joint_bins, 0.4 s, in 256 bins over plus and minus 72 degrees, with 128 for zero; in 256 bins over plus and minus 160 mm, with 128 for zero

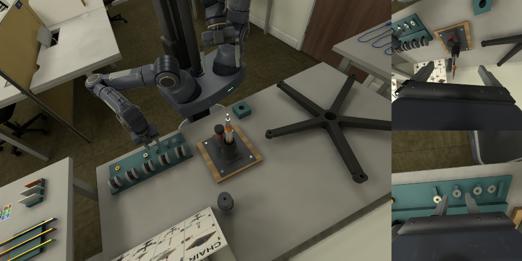R joints 125 74 102 132 -91 91 21, 182 -437 731, 0 0 -100, 20 98 0, 42. L joints -69 7 -3 116 -31 50 46, 281 -70 1014, 44 -29 -85, 55 83 0, 110. Torso joints 405. Base. Camera 737 -421 1426, -56 22 -80, 57 80 -18

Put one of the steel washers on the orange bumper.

128 128 128 128 128 128 129 103 128 128 128 128 128 128 128 254 128 128 128 128
